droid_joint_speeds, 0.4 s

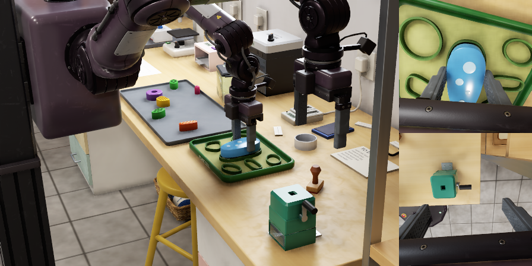R joints 3 126 0 102 -84 36 103, 380 -483 264, 0 0 -100, 0 -100 0, 110. L joints 107 1 -121 87 -60 19 1, 471 -27 41, 0 0 -100, 9 -100 0, 54. Torso joints 650. Base. Camera -243 -1351 713, 37 84 -39, 91 -42 -4

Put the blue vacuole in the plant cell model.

[0.00, 0.00, 0.00, 0.00, 0.00, 0.00, 0.00, 0.00, -0.04, 0.00, -0.02, 0.00, 0.02, -0.03, 0.00, 0.60, 0.000, 0.000, 0.000, 0.000]
